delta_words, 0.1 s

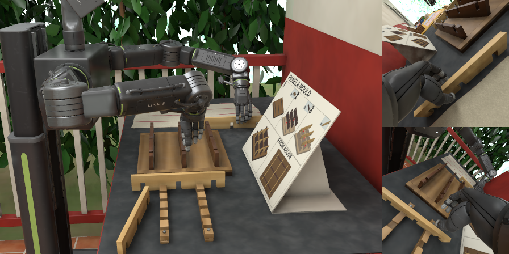R -14 455 1141, 0 100 0, -8 0 100, 28, tips 13 19 105, 18 59 106, 3 59 106, -11 60 102, -23 62 92. L 175 558 1649, 0 100 0, 0 0 100, 28, tips 13 -19 104, 18 -60 106, 3 -59 106, -10 -60 102, -23 -61 92. Base. Camera 1392, 0 34 94, 100 1 0

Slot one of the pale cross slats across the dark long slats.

R right 0 open 1t500500500m500500500r500500500l500499500 L right 0 close 7t500495501i500506500m500506500r500504500l500505500 B500500500
